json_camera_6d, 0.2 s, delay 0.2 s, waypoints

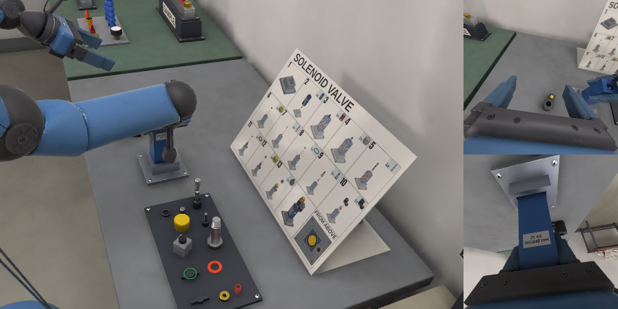R -171 -66 1017, -31 14 94, -92 19 -33, 51. L -311 -242 1043, 65 22 73, 47 64 -61, 94. Base. Camera 709, 7 -77 -63
{"right": {"position": [-0.171, -0.066, 1.017], "rotation": [0.226, 0.971, -0.073, -0.923, 0.190, -0.334], "gripper": 0.051}, "left": {"position": [-0.311, -0.242, 1.043], "rotation": [0.597, -0.738, -0.314, 0.469, 0.638, -0.610], "gripper": 0.094}, "base": [0.000, 0.000, 0.000]}

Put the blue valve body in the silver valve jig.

{"right": {"position": [-0.172, -0.061, 1.019], "rotation": [0.215, 0.974, -0.070, -0.926, 0.181, -0.330], "gripper": 0.041}, "left": {"position": [-0.312, -0.242, 1.041], "rotation": [0.596, -0.739, -0.315, 0.469, 0.638, -0.610], "gripper": 0.094}, "base": [0.000, 0.000, 0.000]}
